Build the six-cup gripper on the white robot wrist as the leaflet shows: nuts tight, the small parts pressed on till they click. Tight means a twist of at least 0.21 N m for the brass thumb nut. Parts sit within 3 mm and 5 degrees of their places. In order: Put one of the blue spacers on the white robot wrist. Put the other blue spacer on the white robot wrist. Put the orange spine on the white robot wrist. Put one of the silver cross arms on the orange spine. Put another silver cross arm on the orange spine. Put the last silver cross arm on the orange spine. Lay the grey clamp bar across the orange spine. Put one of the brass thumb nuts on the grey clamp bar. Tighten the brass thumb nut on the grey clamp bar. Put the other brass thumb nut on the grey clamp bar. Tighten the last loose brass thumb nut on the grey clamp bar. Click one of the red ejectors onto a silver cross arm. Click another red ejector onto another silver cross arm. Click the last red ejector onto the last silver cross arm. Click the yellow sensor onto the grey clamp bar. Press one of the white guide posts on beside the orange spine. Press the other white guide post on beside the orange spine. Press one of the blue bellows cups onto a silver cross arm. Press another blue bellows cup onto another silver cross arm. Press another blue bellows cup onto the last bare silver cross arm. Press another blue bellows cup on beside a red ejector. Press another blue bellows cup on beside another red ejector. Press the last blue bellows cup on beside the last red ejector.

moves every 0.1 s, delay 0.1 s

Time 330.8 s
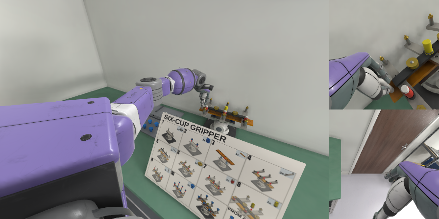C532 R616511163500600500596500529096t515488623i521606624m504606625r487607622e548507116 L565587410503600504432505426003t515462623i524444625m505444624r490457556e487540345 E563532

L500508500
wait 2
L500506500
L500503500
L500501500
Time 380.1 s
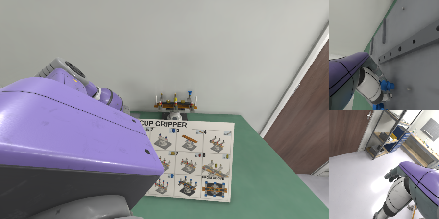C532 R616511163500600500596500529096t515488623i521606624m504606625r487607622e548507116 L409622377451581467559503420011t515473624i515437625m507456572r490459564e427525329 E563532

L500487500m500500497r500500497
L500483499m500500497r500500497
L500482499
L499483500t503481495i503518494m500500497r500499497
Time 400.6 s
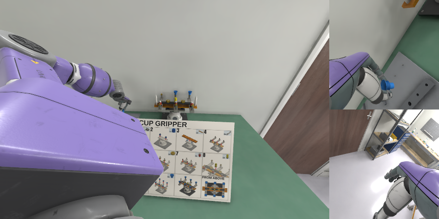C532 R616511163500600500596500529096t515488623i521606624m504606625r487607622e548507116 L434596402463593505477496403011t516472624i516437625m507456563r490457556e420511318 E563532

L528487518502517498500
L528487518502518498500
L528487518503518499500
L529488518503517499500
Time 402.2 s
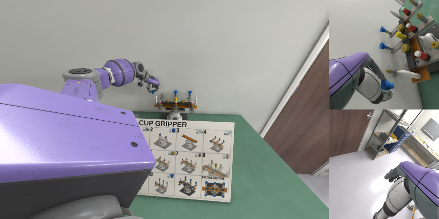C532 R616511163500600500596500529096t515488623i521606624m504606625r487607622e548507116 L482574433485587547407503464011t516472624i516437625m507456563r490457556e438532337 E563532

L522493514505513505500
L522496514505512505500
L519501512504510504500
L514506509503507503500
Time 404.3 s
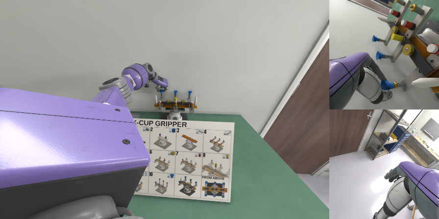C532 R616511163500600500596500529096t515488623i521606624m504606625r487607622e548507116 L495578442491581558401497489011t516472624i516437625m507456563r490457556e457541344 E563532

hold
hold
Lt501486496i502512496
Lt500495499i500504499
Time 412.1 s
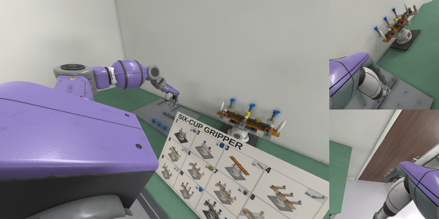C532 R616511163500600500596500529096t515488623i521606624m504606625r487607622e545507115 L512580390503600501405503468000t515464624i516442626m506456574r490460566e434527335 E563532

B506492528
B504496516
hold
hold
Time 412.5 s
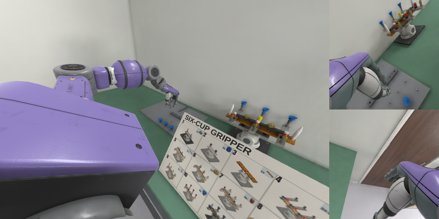C532 R616511163500600500596500529096t515488623i521606624m504606625r487607622e547507116 L512580390503600501405503468000t515464624i516442626m506456574r490460566e433527334 E563532

hold
hold
hold
hold
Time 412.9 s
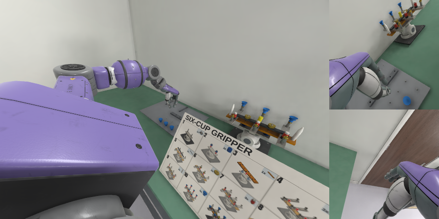C532 R616511163500600500596500529096t515488623i521606624m504606625r487607622e548507116 L512580390503600501405503468000t515464624i516442626m506456574r490460566e433527334 E563532

hold
hold
L500504500
L500509500
L501520501
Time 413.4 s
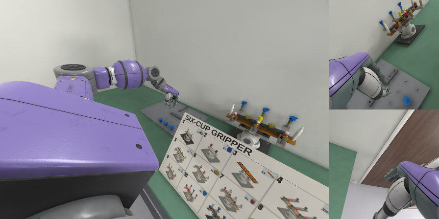C532 R616511163500600500596500529096t515488623i521606624m504606625r487607622e548507116 L512582390503600501405503468000t515464624i516442626m506456574r490460566e433527334 E563532

L501529501
L500534500
L500532500
L500533500
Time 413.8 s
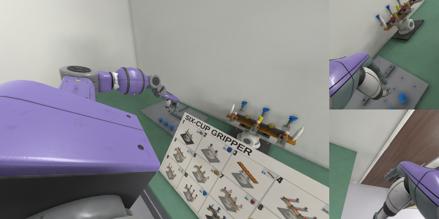C532 R616511163500600500596500529096t515488623i521606624m504606625r487607622e548507116 L512593390503600501405503468000t515464624i516442626m506456574r490460566e435529335 E563532

L499533501
L499530501
L500526501
L500520501
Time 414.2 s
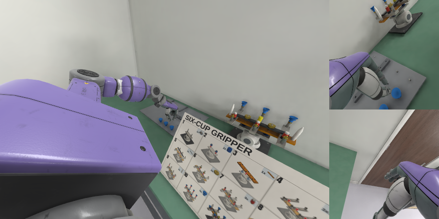C532 R616511163500600500596500529096t515488623i521606624m504606625r487607622e548507116 L512606390503600501405503468000t515464624i516442626m506456574r490460566e437532337 E563532

L501515501
L501508501
L500503500
hold
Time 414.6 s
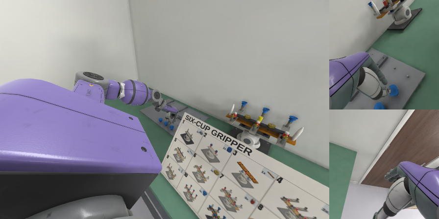C532 R616511163500600500596500529096t515488623i521606624m504606625r487607622e548507116 L512611391503600501405503468000t515464624i516442626m506456574r490460566e439534338 E563532

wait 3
Lt500502501i500498501m500500501
Lt499511502i499486502m500499509
Lt499528502i502471502m498486534
Lt500539499i505464499m499464546
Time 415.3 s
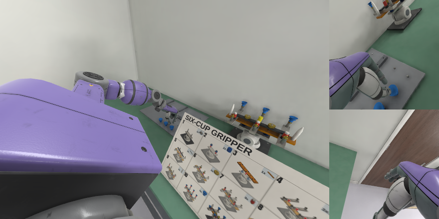C532 R616511163500600500596500529096t515488623i521606624m504606625r487607622e548507116 L512611391503600501405503468006t515467625i515437627m506456577r490460566e439534338 E563532

Lt501536496i506468496m500446536
Lt501522496i506481496m502453516
Lm502473503
Lm501489499
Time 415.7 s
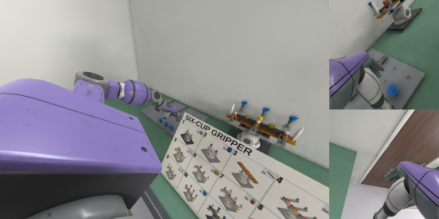C532 R616511163500600500596500529096t515488623i521606624m504606625r487607622e548507116 L512611391503600501405503468093t515509624i521397625m506405626r490460566e439534338 E563532

Lm500496499
Lt500496501i501503501m500501500
L500504500t500488501i500510501m500507500
L501510501t500483501i500515501m500513500
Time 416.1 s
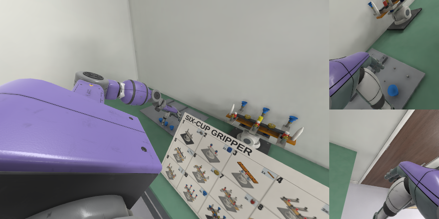C532 R616511163500600500596500529096t515488623i521606624m504606625r487607622e548507116 L512611391503600501405503468096t515511623i523395624m506395625r490460566e439534338 E563532

L501515501t500486500i500512500m500512500
L501516500t500487500i500511500m500512500
L499515499t500487500i500512500m500512500
L500514499t500489500i500512500m500512500
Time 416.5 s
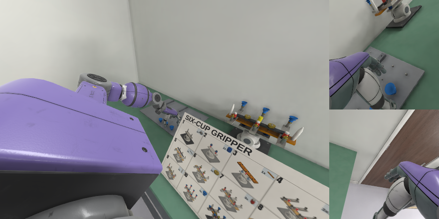C532 R616511163500600500596500529096t515488623i521606624m504606625r487607622e548507116 L512616391503600501405503468067t515493624i523412625m506410625r490460566e441536339 E563532

L500512500t500496500i500505500m500511500
L500510500t500498500i500505500m500505500
Lt500502500i500501500m499500500
L500502500t500493499i500505499m500503499r500500499
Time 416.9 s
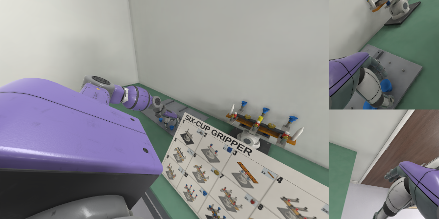C532 R616511163500600500596500529096t515488623i521606624m504606625r487607622e548507116 L512622391503600501405503468046t515483624i523423625m506423625r490460566e442538339 E563532

Lt500498500i500501500m500502500r499500500
Lt500494500i500504500m500504500r500500499
Lt500501501i500500501m500500501r500500501
Lt500497500i500505500m500504500
Lt500496500i500505500m500505500
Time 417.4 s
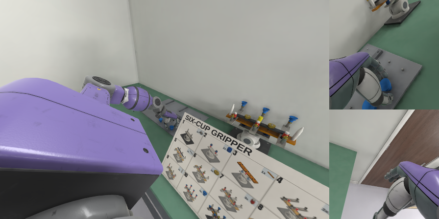C532 R616511163500600500596500529096t515488623i521606624m504606625r487607622e548507116 L512622391503600501405503468038t515479624i523427625m506426625r490460566e443538339 E563532

Li500506500m500505500
Lt500496500i500505500m500505500
Lt499497500i500506500m500505500
Lt499497500i500506500m500505500
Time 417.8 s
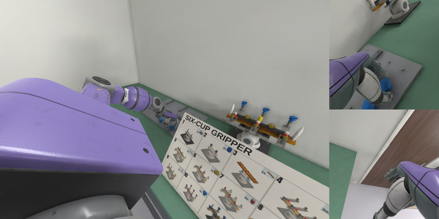C532 R616511163500600500596500529096t515488623i521606624m504606625r487607622e548507116 L512622391503600501405503468028t516475624i523433626m506431625r490460567e443538339 E563532

Lt500496500i500506500m500505500
Lt500501500i500501500m500505500
L500497500t500501500m500502500
L500492500t501493499i499505499m500502499r500500499
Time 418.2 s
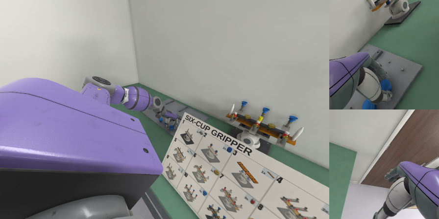C532 R616511163500600500596500529096t515488623i521606624m504606625r487607622e548507116 L512622391503600501405503468022t515474625i524437626m506437626r490460567e442538339 E563532

L500485500t501485497i499509498m500504498r500500497
L499482500t501484496i499508497m500505497
L499482500t501485496i499510497m500506497r500500497
L500485501t502485496m500507498r500500497
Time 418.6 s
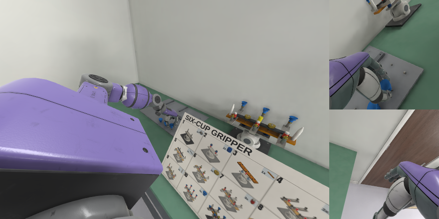C532 R616511163500600500596500529096t515488623i521606624m504606625r487607622e548507116 L512617391503600501405503468019t514472624i524439626m506437625r490460564e441536339 E563532

L500490501m500507498r500500497
Lt502484496r500500497
Lt503484496r500499497
hold
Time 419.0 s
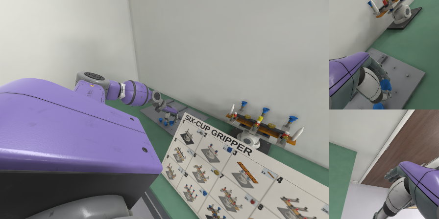C532 R616511163500600500596500529096t515488623i521606624m504606625r487607622e548507116 L512613391503600501405503468018t514472624i525439626m506438625r490460560e440535338 E563532

Lr500499497
L502492500
L504481499
L512471494t503483495i498510497r500499499
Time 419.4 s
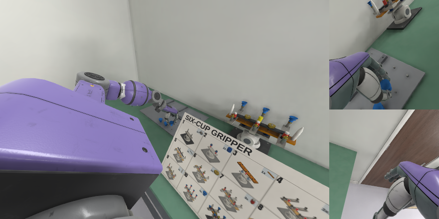C532 R616511163500600500596500529096t515488623i521606624m504606625r487607622e548507116 L513612391503600501405503468018t515472625i525439626m506438625r490458557e440534338 E563532

L523467487500499501500
L534470481499498501500m499507497r500499499
L540475478t503481494i497511496m499508496
L545479477499499500500t503480494i497512496m500509496
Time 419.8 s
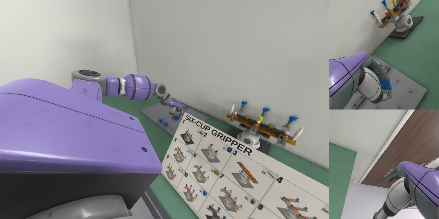C532 R616511163500600500596500529096t515488623i521606624m504606625r487607622e548507116 L524598385502600500406502467018t515471624i525439626m506438625r490457556e441534338 E563532

L547482478500498500500
L549484477500498500500m500508497
L547486477500498500500
L547487477499498500500e534516509
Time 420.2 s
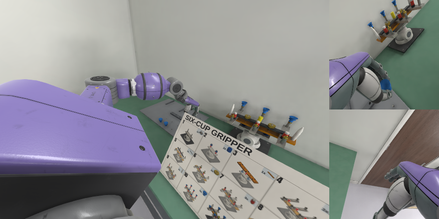C532 R616511163500600500596500529096t515488623i521606624m504606625r487607622e548507116 L540591377502600500406502465018t515471624i524439626m507438625r490457555e448539341 E563532

L547487477499498501500e539515508
L547485477500498501500e542513506
L547485475e545511504
L547485474500498500500e546507502
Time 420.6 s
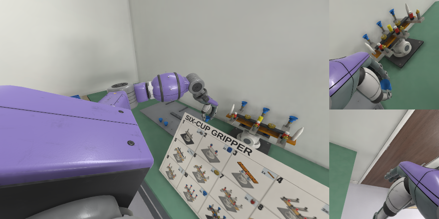C532 R616511163500600500596500529096t515488623i521606624m504606625r487607622e548507116 L560586367501600499408500462018t515471624i524439626m506438625r490457555e464546345 E563532

L546486473
L547485475500498500500
L548485476
L549486476500498501500
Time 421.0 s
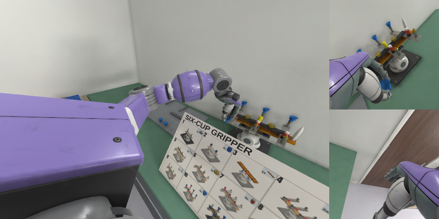C532 R616511163500600500596500529096t515488623i521606624m504606625r487607622e548507116 L582578355500600499409500459018t515471624i524439626m506438625r490457555e490548344 E563532

L547486476
L546486476500498500500
L545487476500498500500
L545489477500498500500
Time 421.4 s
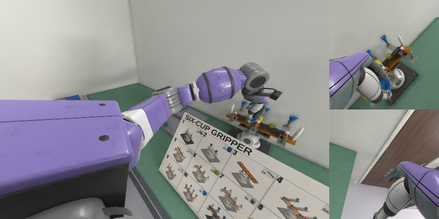C532 R616511163500600500596500529096t515488623i521606624m504606625r487607622e547507116 L599573346499600498410498457018t515471624i524439626m506438625r490457555e506546339 E563532

L545490477e545485473
L543493479501498500500e540484471
L540497480
L530506485500499500500
